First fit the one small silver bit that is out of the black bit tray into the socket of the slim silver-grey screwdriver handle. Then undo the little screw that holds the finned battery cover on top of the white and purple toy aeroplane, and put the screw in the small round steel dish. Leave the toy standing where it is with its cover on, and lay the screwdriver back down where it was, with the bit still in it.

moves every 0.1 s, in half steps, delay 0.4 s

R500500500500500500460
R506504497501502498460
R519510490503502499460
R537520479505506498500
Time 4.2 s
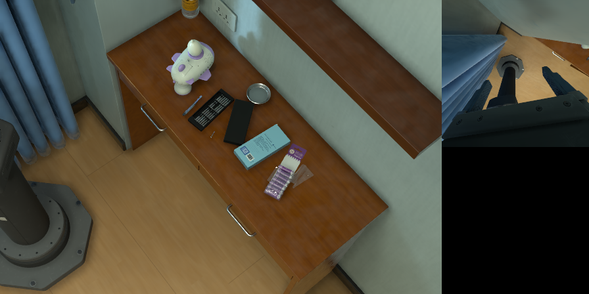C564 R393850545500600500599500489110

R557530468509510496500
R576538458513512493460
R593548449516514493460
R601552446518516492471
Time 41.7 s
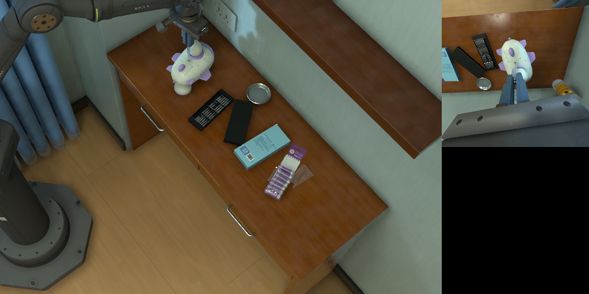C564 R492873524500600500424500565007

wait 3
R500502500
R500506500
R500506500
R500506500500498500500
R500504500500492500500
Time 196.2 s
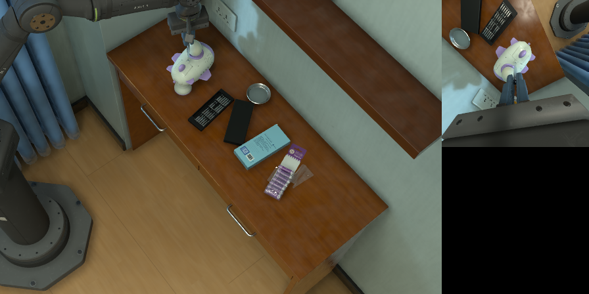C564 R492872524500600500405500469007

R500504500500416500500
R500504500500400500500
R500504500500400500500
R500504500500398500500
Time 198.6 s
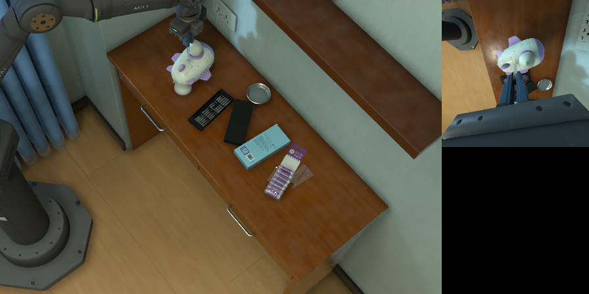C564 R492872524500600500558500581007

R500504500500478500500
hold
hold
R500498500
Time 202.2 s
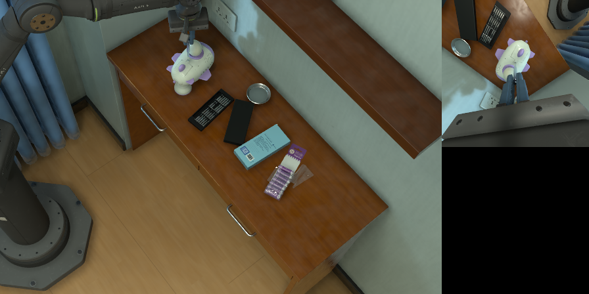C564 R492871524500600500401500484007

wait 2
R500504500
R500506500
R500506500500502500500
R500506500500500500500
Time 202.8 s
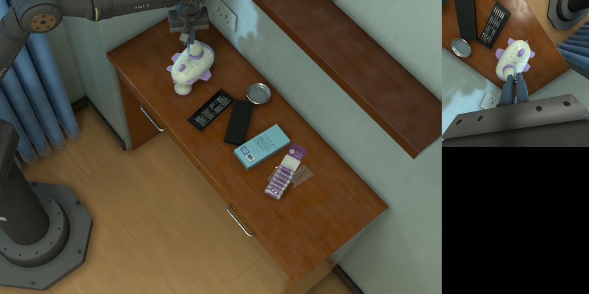C564 R492871524500600500401500484007

R500504500500492500500
R500504500500480500500
R500504500500446500500
R500504500500414500500
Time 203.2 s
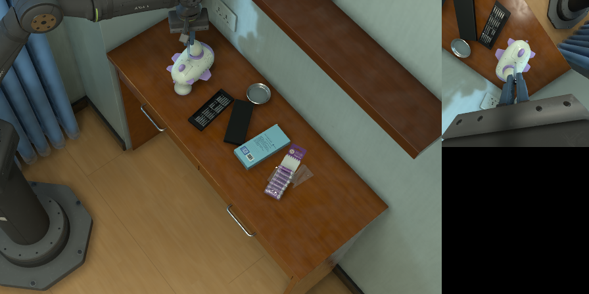C564 R492872524500600500401500485007

R500504500500396500500
R500504500500396500500
R500504500500394500500
R500504500500396500500
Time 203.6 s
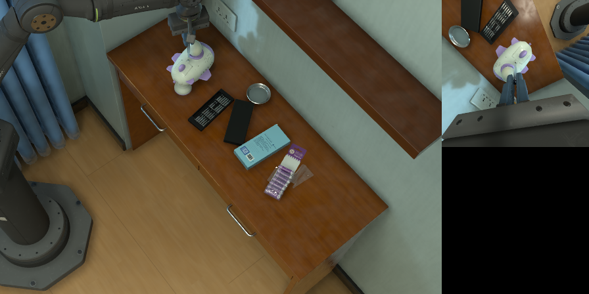C564 R492872524500600500410500457007

R500504500500396500500
R500504500500396500500
R500504500500396500500
R500504500500394500500
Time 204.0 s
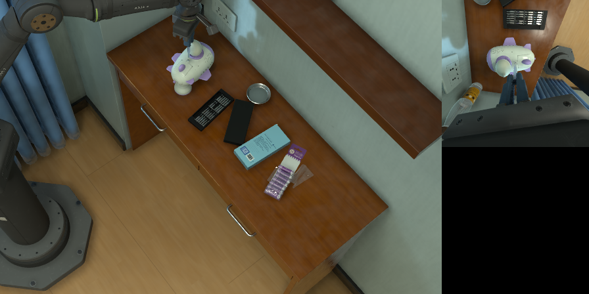C564 R492872524500600500466500406007

R500504500500396500500
R500504500500394500500
R500504500500394500500
R498504499500394500500
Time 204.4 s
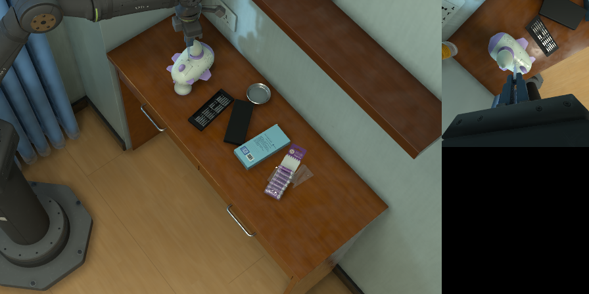C564 R492872524500600500542500409007

R498504499500394500500
R500504500498398499500
R500504500498394499500
R500504500500394500500
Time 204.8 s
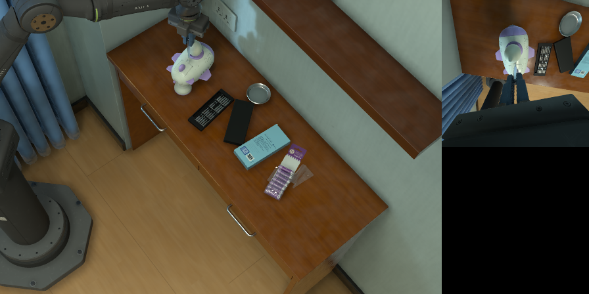C564 R492872524500600501594500466007

R500504500500396500500
R500504500500394500500
R500504500500394500500
R500504500500394500500
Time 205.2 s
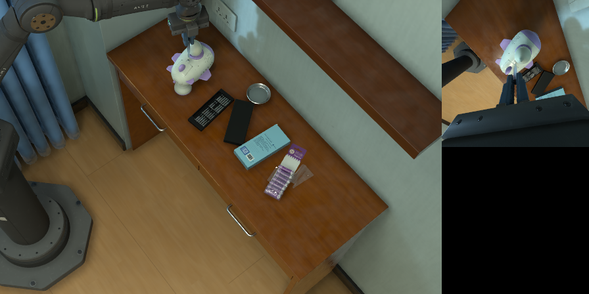C564 R492872524500600500591500542007

R500504500500396500500
R500504500500404500500
R500504500500440500500
R500504500500478500500
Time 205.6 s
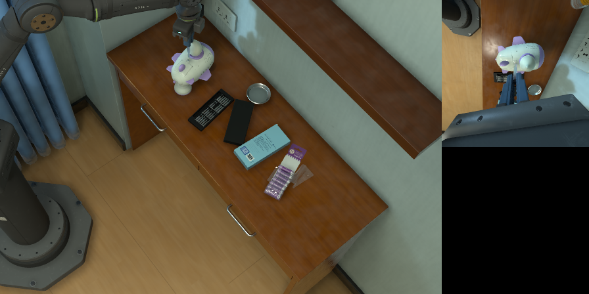C564 R492872524500600500534500594007

hold
hold
R500498500
R500494500500508500500
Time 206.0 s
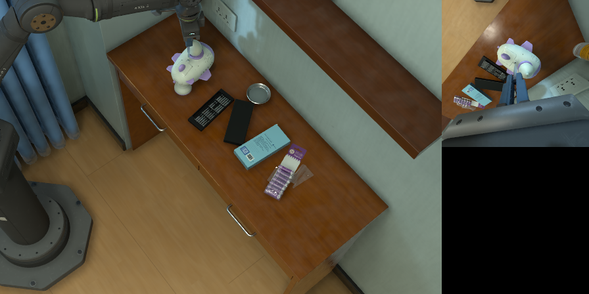C564 R492872524500600500479500598007

R500492500500544500500
R500496500500584500500
R500498500500604500500
R500498500500608500500
R502498501498608499500
R502500501498608499500
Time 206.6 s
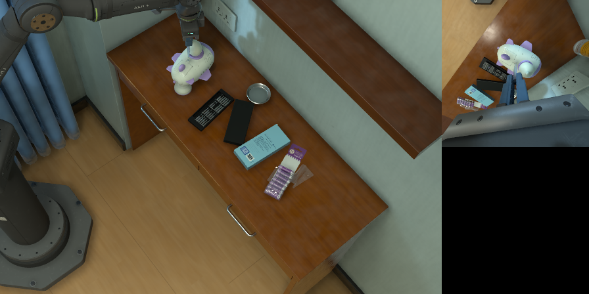C564 R492872524500600500492500600007

R500500500500606500500
R498500499500606500500
R500500500500606500500
R500500500500608500500
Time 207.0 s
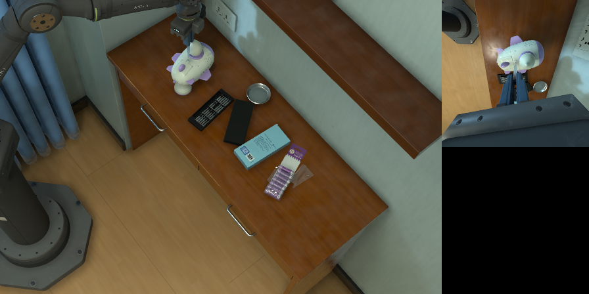C564 R492871524500600500564500577007

R500500500500606500500
R500500500500608500500
R500500500500606500500
R500500500500608500500
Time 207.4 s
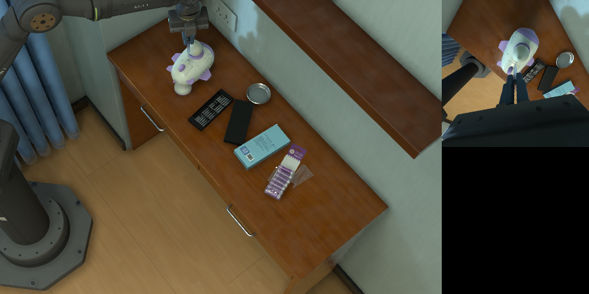C564 R492871524500600500600500508007

R500500500500606500500
R500500500500608500500
R500500500500606500500
R500500500500608500500
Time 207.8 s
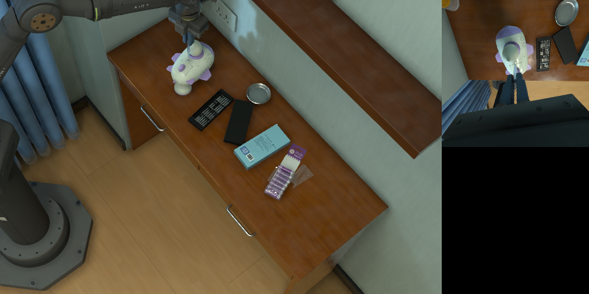C564 R492871524500600500575500434007

R500500500500606500500
R500500500500606500500
R500500500500606500500
R500500500500606500500
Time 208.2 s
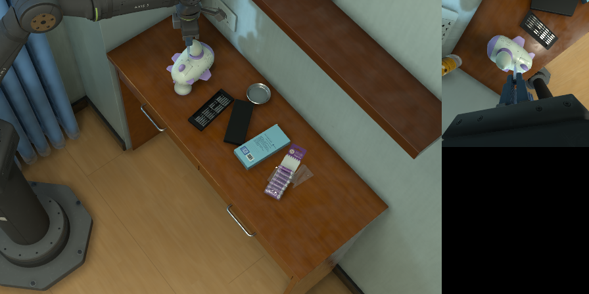C564 R492871524500600500505500400007

R500500500498608499500
R500500500498598499500
R500500500501562498500
R500500500501522498500
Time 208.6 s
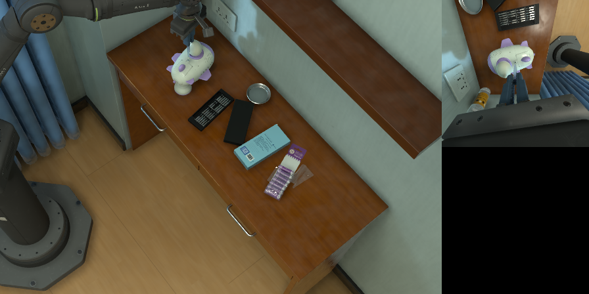C564 R492871524500600500433500426007

R500500500500504500500
hold
hold
hold
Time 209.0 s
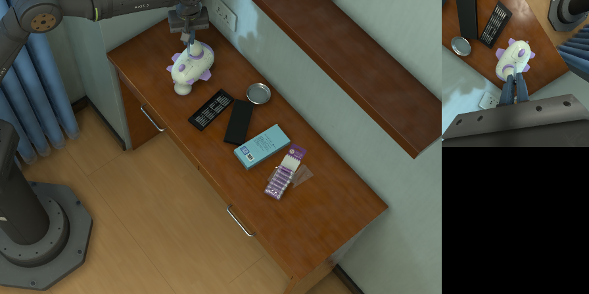C564 R492871524500600500401500483007

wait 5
R498498499
hold
hold
hold
R500504500
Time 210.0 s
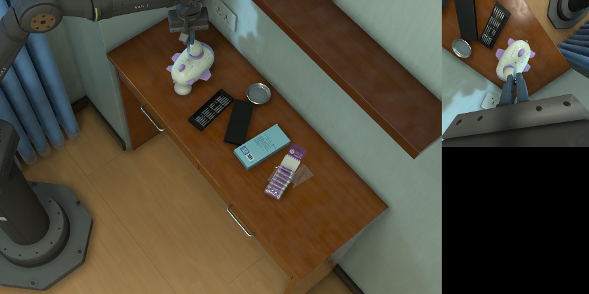C564 R492871524500600500401500485007

R500506500
R500506500
R500506500
R500504500500494500500
R500504500500480500500
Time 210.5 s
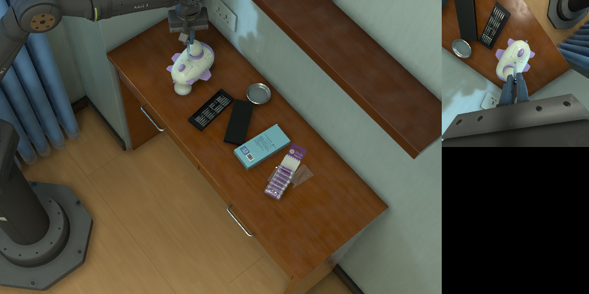C564 R492872524500600500401500485007

R500504500500446500500
R500504500500412500500
R500504500500396500500
R500504500500394500500
